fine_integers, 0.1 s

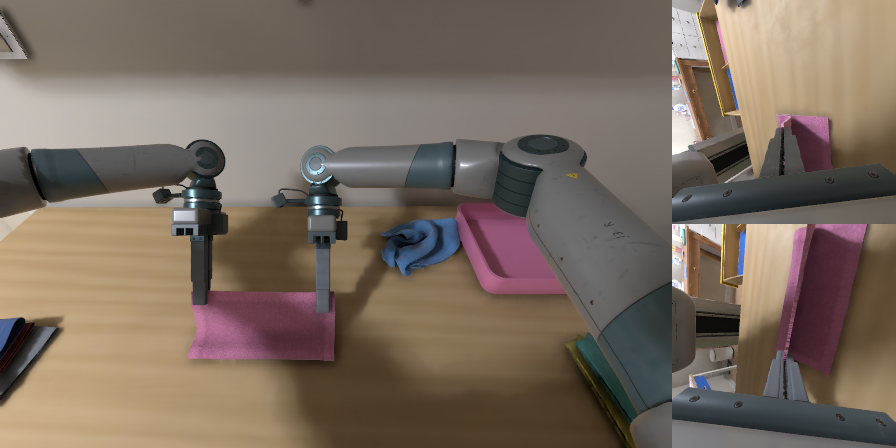R 448 25 828, -68 0 -73, 73 0 -68, 3. L 460 255 834, -68 -1 -73, 73 0 -68, 3. Base. Head 0 42. Camera 140 2 1314, 74 0 -67, 0 -100 0
44793,2535,82778,-17821,-17787,7043,318,45974,25545,83409,-17794,-17842,7107,301,0,0,0,9,7332

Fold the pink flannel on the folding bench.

46161,2526,80731,-17419,-17377,7527,0,47639,25533,81136,-17390,-17432,7589,136,13,1,2,9,7327
